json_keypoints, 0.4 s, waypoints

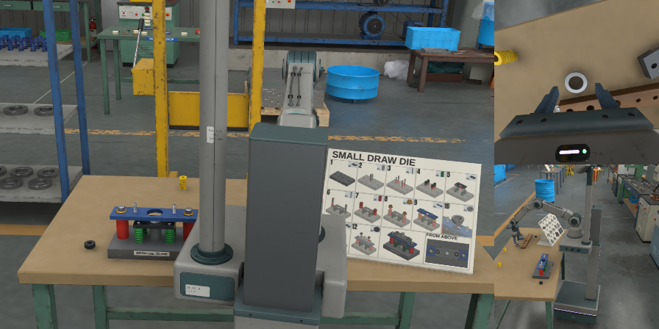R 696 7 64, 0 0 -100, 3 -100 0, 71. Base. Camera -1068 -55 809, 92 13 -37, 15 -99 3
{"arm": {"points": [695.6, 6.6, 183.6, 694.3, 52.6, 63.8, 697.4, -38.1, 63.4]}, "base": [0.0, 0.0, 0.000]}

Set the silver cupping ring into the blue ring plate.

{"arm": {"points": [693.5, 8.8, 146.5, 692.3, 54.7, 26.7, 695.4, -35.9, 26.3]}, "base": [0.2, 0.1, 0.000]}
